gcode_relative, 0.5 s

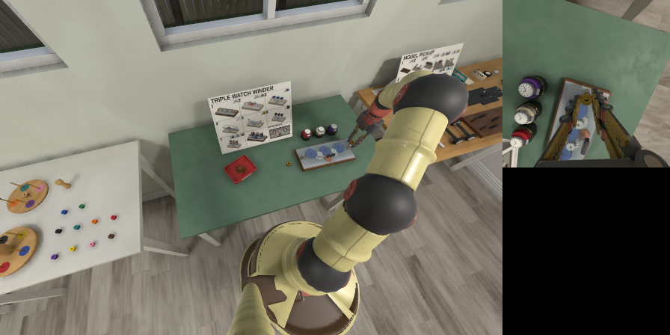R 569 -400 91, 0 0 -100, -88 -48 0, 23. Base. Camera 43 180 887, 47 -4 -88, -9 -100 0

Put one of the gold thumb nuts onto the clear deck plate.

G91 G1 X-1.4 Y-1.0 Z-1.5 A0.0 B0.0 C0.0 S17.7
